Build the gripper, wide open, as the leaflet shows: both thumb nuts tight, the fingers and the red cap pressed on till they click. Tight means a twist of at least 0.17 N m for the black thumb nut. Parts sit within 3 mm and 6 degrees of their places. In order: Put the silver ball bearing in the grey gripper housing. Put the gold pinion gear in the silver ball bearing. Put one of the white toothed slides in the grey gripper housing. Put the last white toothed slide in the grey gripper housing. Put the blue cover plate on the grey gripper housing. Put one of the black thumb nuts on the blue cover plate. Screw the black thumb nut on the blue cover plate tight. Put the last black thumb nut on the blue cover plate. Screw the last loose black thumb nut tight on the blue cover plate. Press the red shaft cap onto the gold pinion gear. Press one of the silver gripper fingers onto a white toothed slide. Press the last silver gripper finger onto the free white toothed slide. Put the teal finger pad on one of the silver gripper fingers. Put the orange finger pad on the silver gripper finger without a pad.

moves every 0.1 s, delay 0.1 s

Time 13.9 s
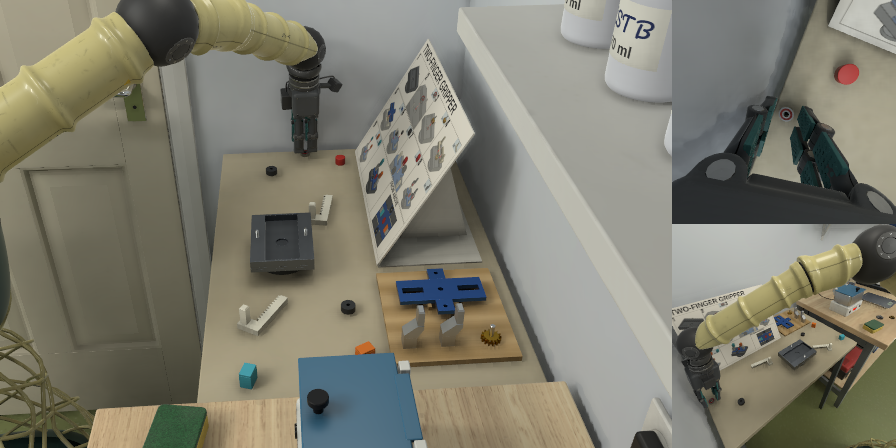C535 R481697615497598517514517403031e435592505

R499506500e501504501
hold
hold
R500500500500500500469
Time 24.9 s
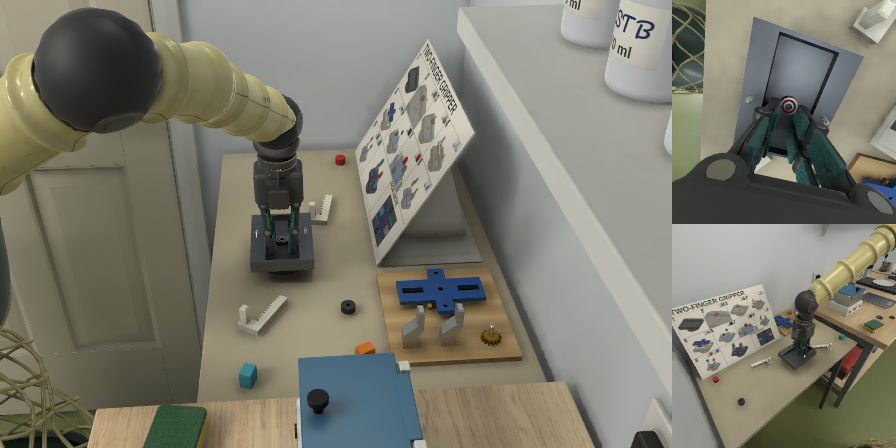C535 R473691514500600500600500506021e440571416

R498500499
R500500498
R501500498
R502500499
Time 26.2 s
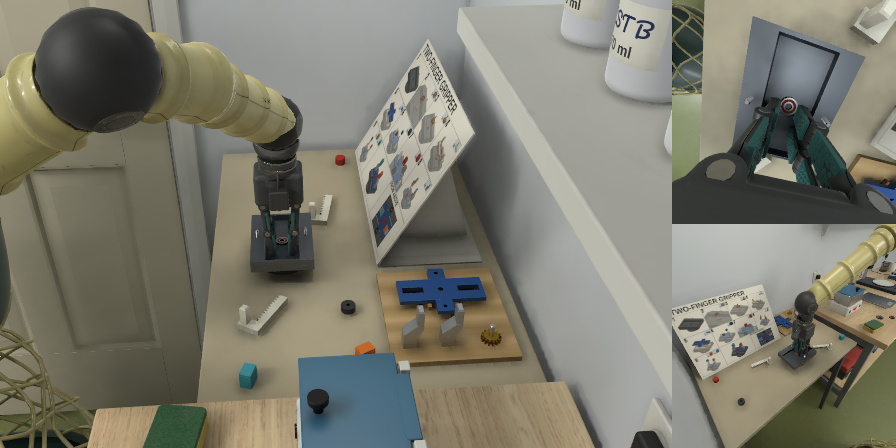C535 R474692513500600500600500506021e441571416

R500500500500500500500
hold
hold
hold
R500491501
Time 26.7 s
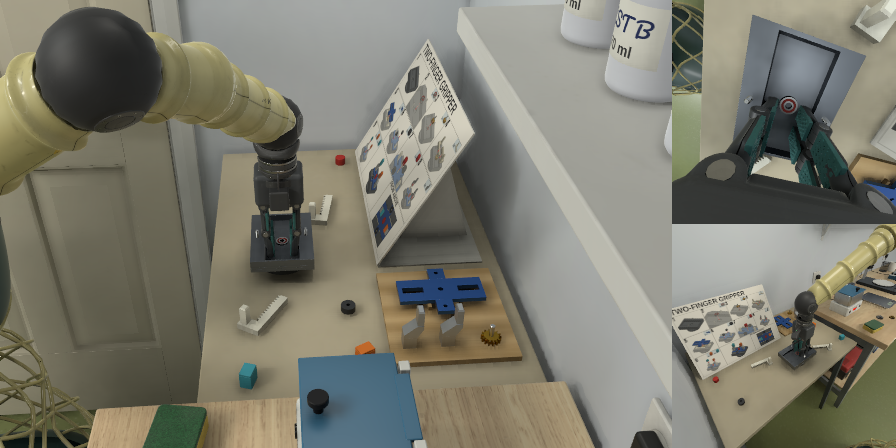C535 R474692513500600500600500506027e441571417

R500480500
R499469500e490490490
R500464499e490490488
R512468493e492494487
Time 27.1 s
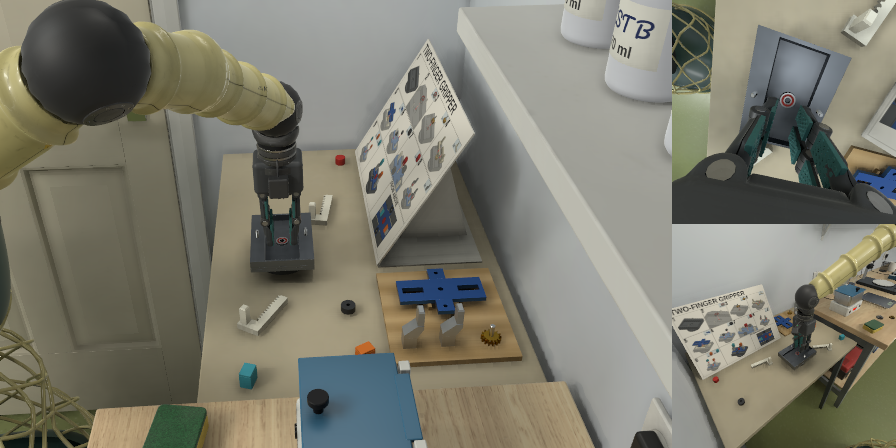C535 R474682513500600500600500506027e437566413

R525476486500499500509e496500485
R538487479e502509485
R545497475500499500500e506514486
R547502475500498500500e508517489
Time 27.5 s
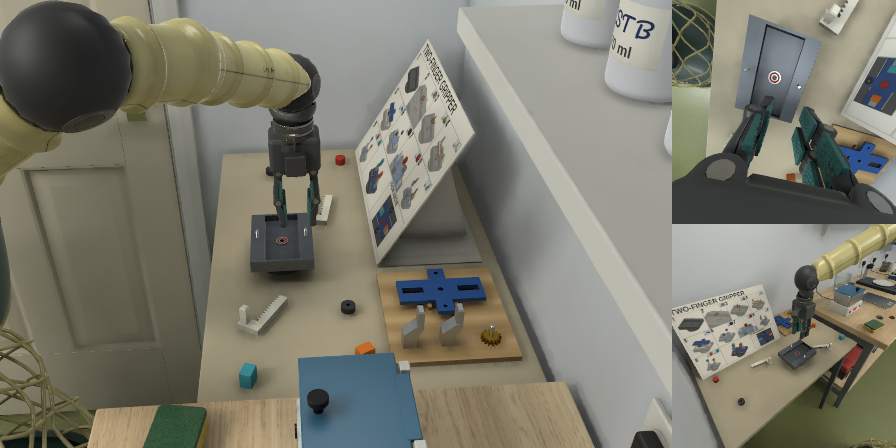C535 R486673506500600500600500507036e437569406

R547501475e508516491
R547500474499499500500e509516493
R546501473e509516494
R546502473500499499500e508516495
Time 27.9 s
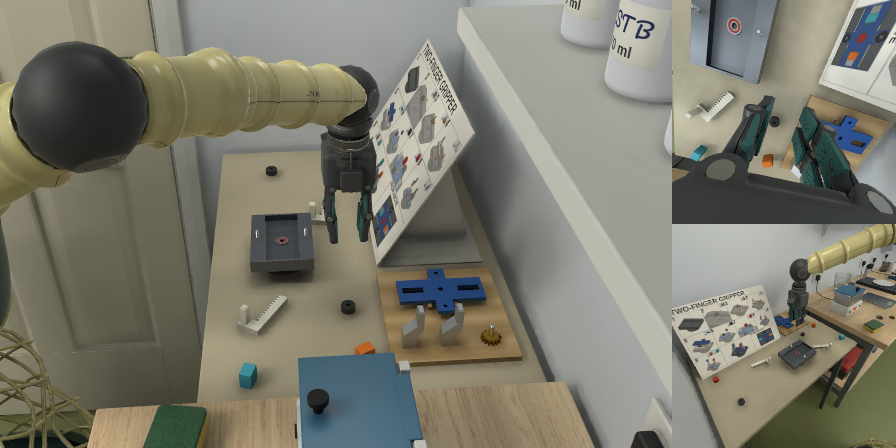C535 R507673494499600500600501510036e441577402

R547501474500498499500e508516498
R546499475e510516501
R545498477500499499500e510516503
R545499476500498499500e510516505
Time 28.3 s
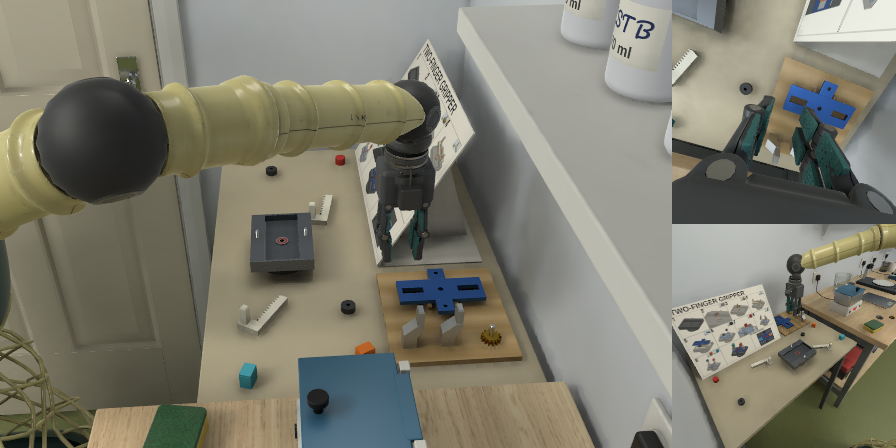C535 R525673484499600500599501511036e444583402

R546499474e512518508
R547500475499499499500e513519511
R545502476499499499500e513520513
R536513481e512521512
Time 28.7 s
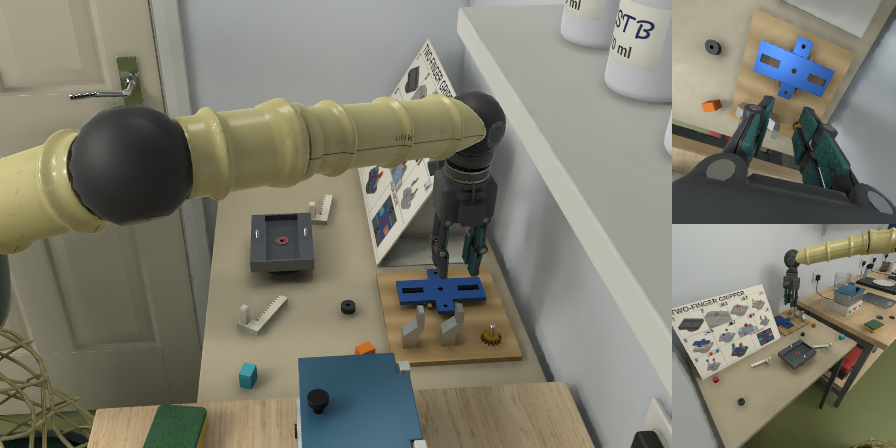C535 R545673472499600501599501513036e449591405

R526524487e510522509
R514530493499499498500e508519504
R504530498
R499522500500500499500
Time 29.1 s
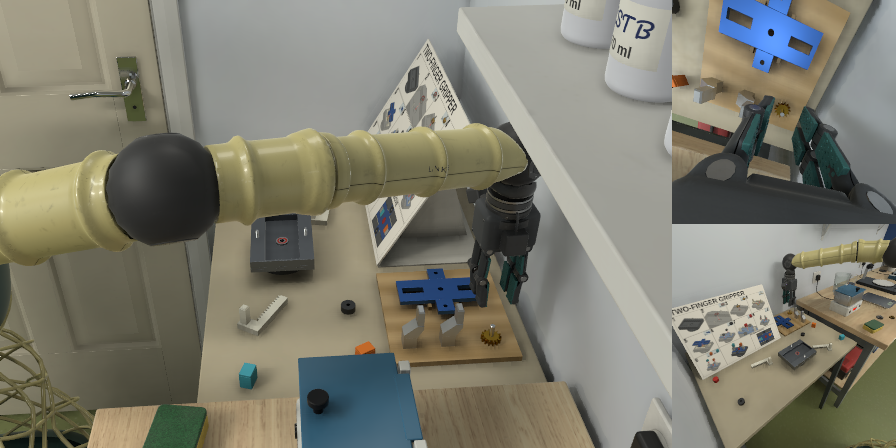C535 R558683465500600500599500515036e454602409

R499513501
R499506501
hold
hold
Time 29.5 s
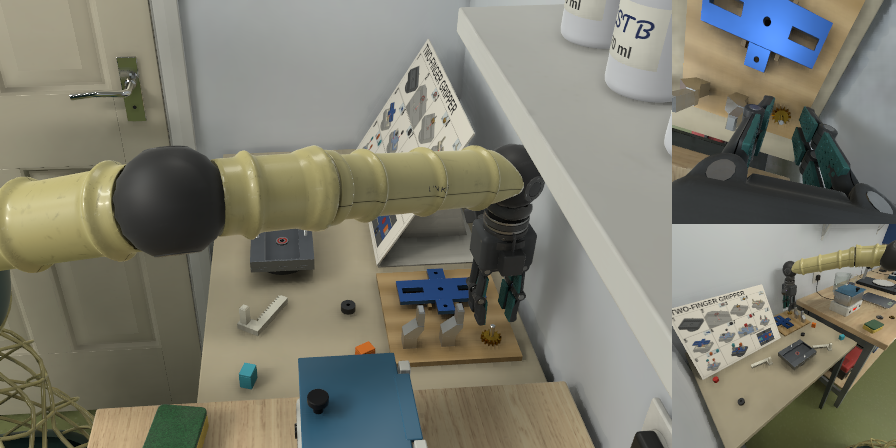C535 R557689465500600500599500515036e455603409

hold
hold
R500500500
R500504500
R499512501
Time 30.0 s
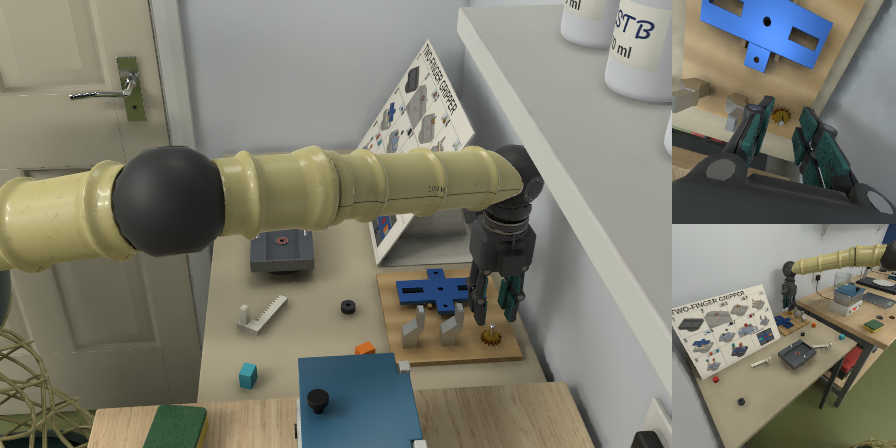C535 R557689465500600500599500515036e455603409

R499517502
R499516502
R499511501
R499505501
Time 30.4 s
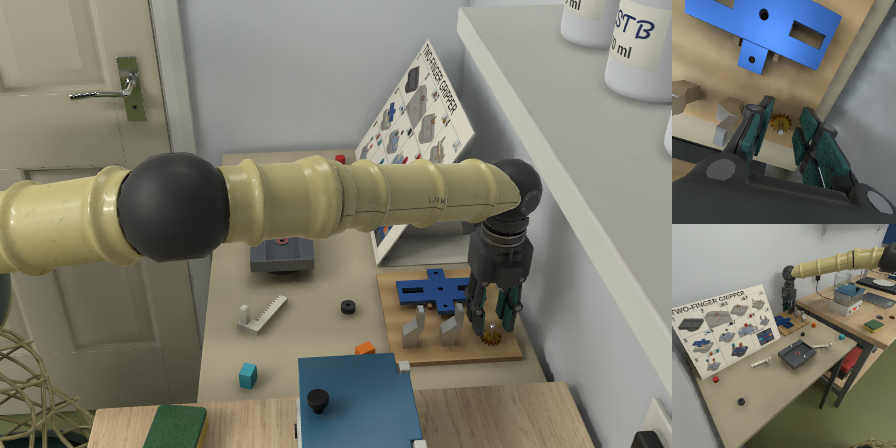C535 R557695466500600500599500515036e456606409

hold
hold
R500499500500500500464
hold
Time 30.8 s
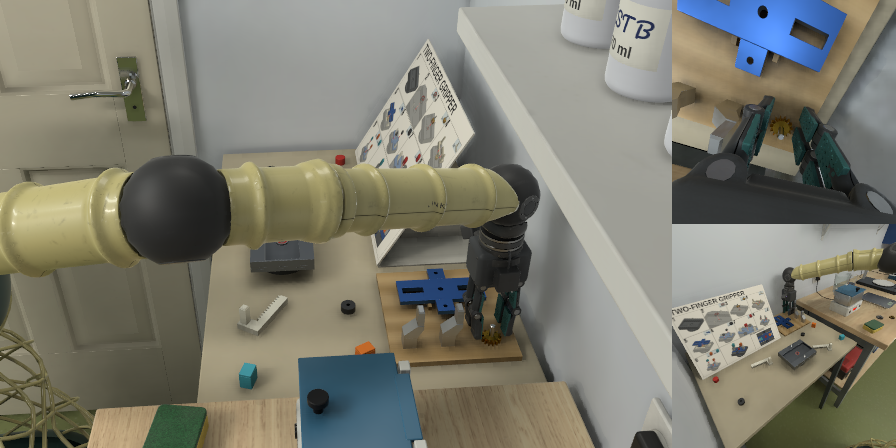C535 R557696466500600500599500515036e456606409

hold
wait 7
R499499501
hold
hold
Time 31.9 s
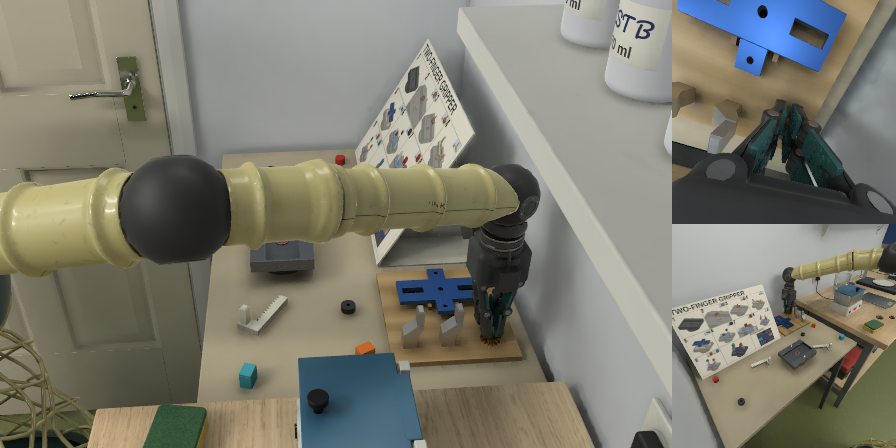C535 R557696466500600500599500515007e456606409

hold
R499492501
R497485504
R491482512e497490500
R484482520500501500500e496487500
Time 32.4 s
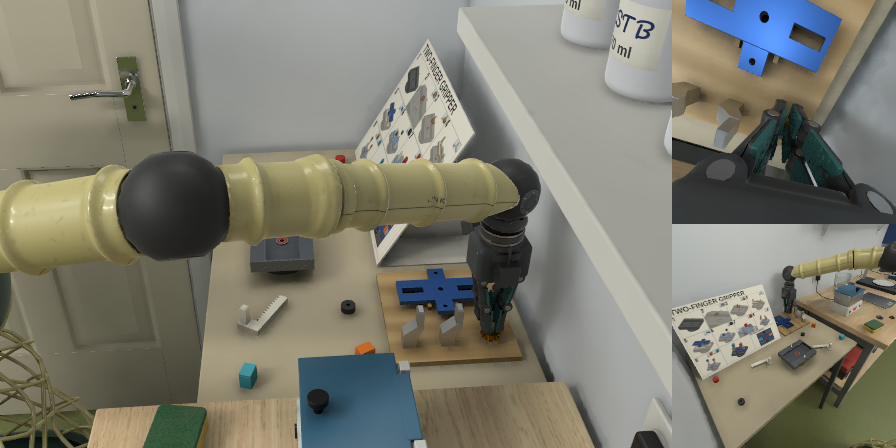C535 R556692467500600500599500514007e455603409

R478478528500502500500e494480503
R473474534500503500500e494477507
R470473536500503501500e492476508
R469475535500503501500e492477508
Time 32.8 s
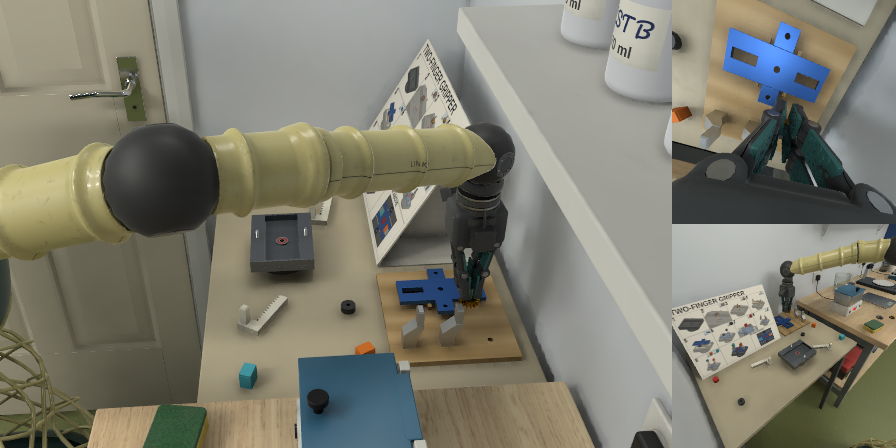C535 R546682480501600500599499511007e452593411

R466482534500503501500e492479507
R463489535500503501500e493481508
R460495535500503500500e493482508
R458498533500503500500e492482507
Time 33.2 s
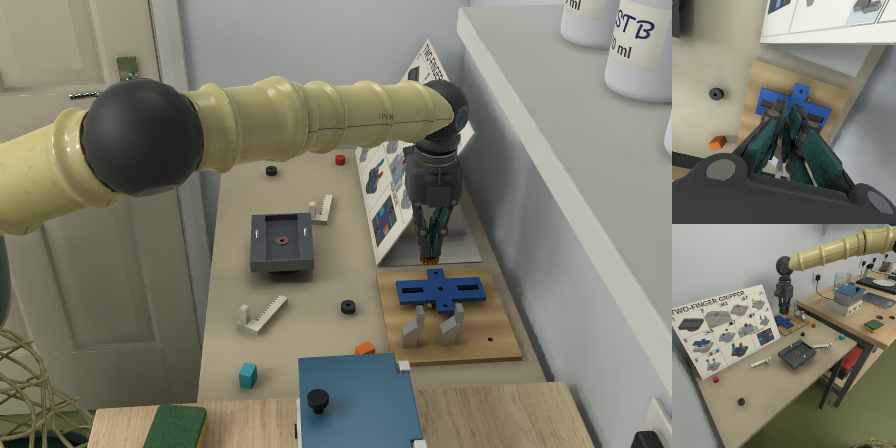C535 R531676495500600500600500506007e448584414

R455499530500503501500e492483506
R454498528500504501500e492483506
R453499526500504501500e491483506
R453501524500503501500e491484507
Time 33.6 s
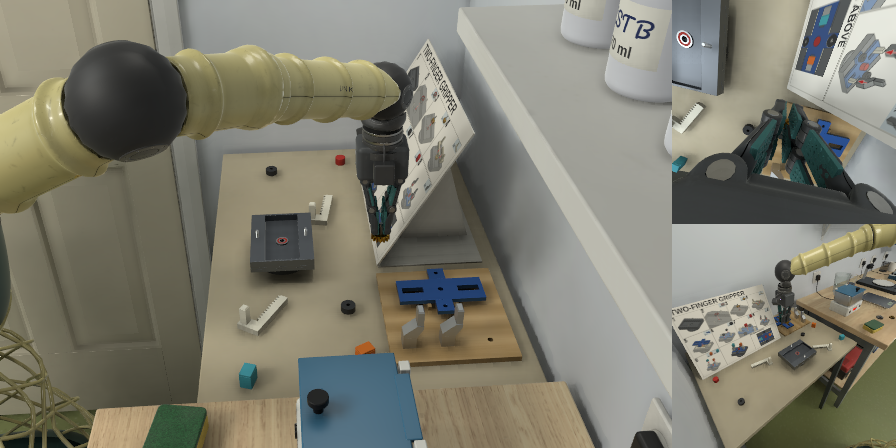C535 R511675509501600500600499501007e444576417

R453503519500503501500e491485505
R452506515501503501500e491485504
R451506514501503500500e490485504
R452506514500503500500e491486507
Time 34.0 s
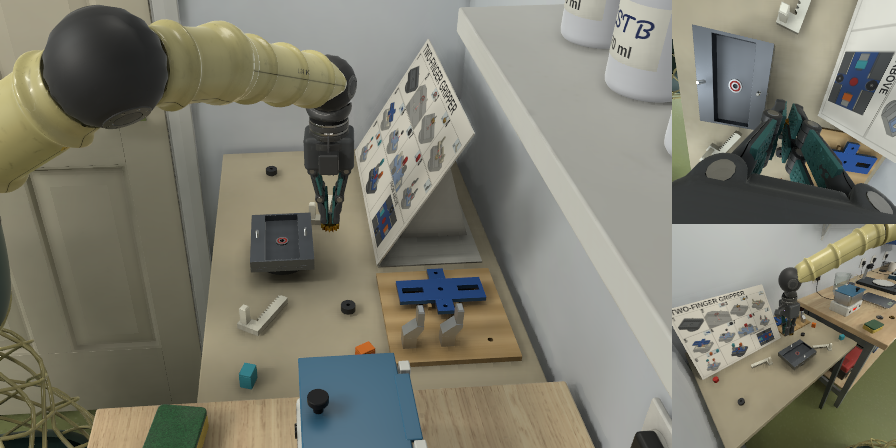C535 R490677517500600500600500496007e440568420

R460506512500502501500
R472507508500502501500
R486509504
R495510502
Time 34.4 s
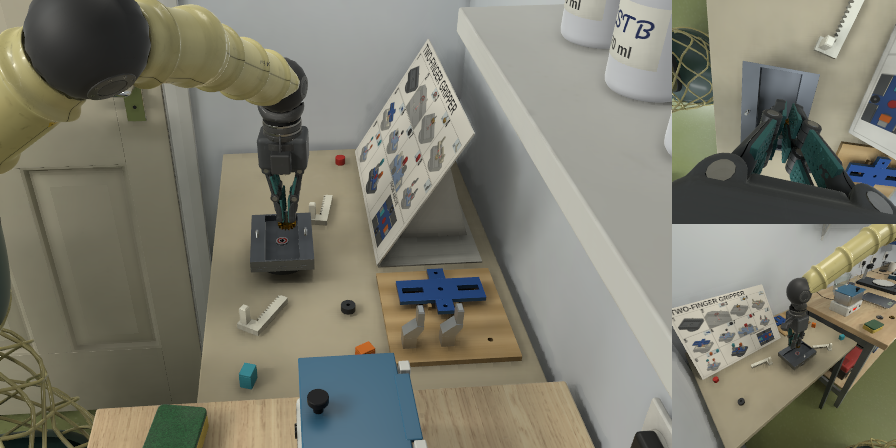C535 R474680522501600500600499493007e437565423

R499506501
hold
hold
R500502501498500500500
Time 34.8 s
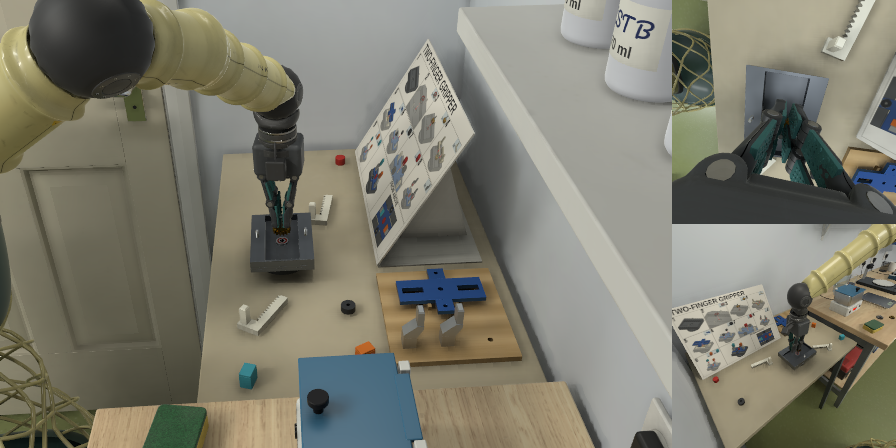C535 R474683522500600500600500493007e438565424

R500506501495500500500
R499509501495500500500
R499509501
R500507500
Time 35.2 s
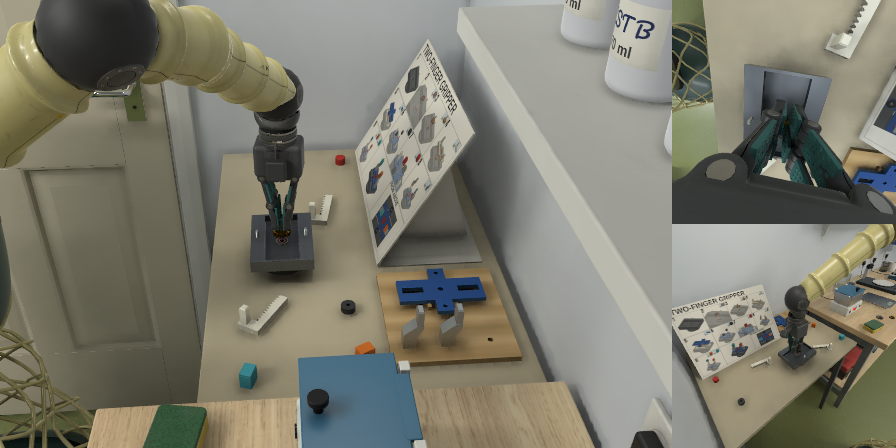C535 R473685522500600495600500493007e438565428

R500504499
R500503500
R500504500e503504500
R500505500e504505499
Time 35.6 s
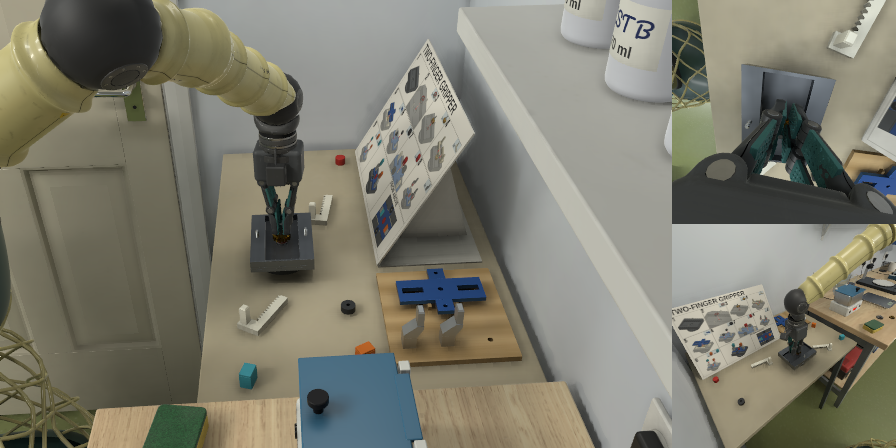C535 R473687522500600494600499493007e439566430

R500505500
hold
hold
R500502500
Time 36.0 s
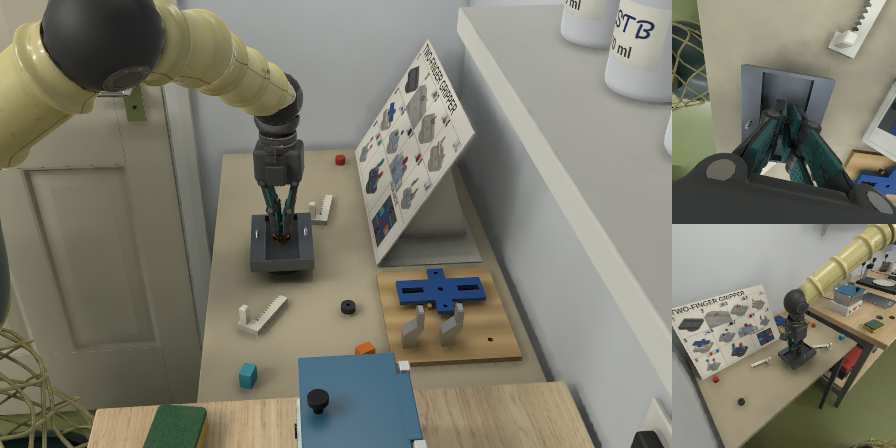C535 R474687522500600494600499493007e440566429

R500499500
R500500500
R500502500
hold
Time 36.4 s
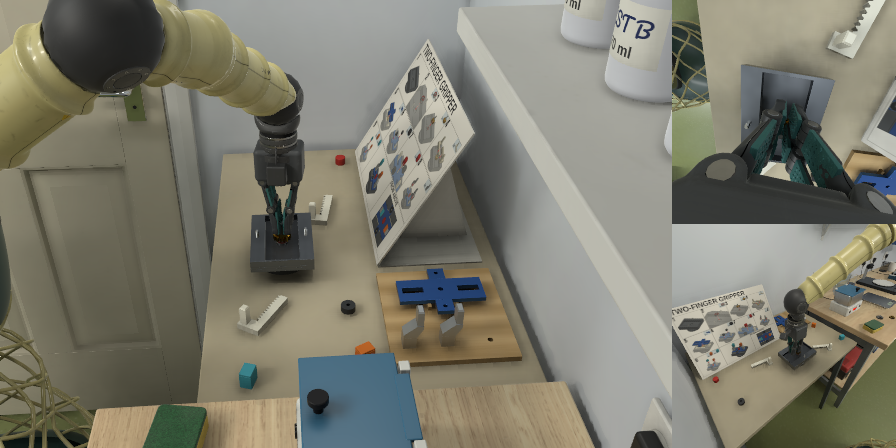C535 R474687522500600495600500493007e439566429

R499502501
hold
R499502500
R499500499
